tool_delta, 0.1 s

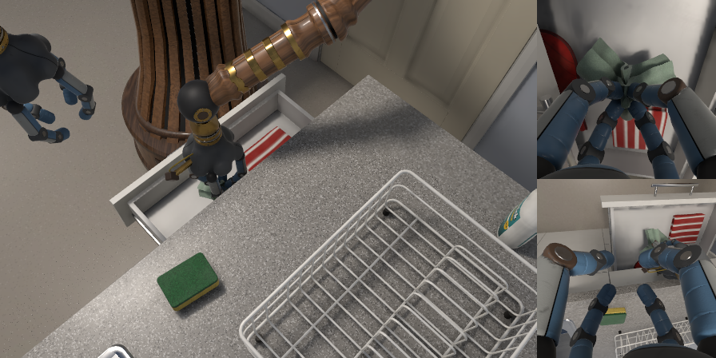R -352 684 512, 22 97 6, 97 -22 -3, 50, tips 0 -35 179, 35 0 179, 0 35 179, -35 0 179. L -98 1004 546, 9 99 -10, -100 9 1, 10, tips 0 14 178, 15 -1 178, 0 -15 178, -14 -1 178. Camera 1155, 1 87 49, 100 -1 0

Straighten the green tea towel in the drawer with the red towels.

R500500500t500500500i499500500m500500500r500500500 L496494500501500500490t500480487i469502479m500529480r531501478
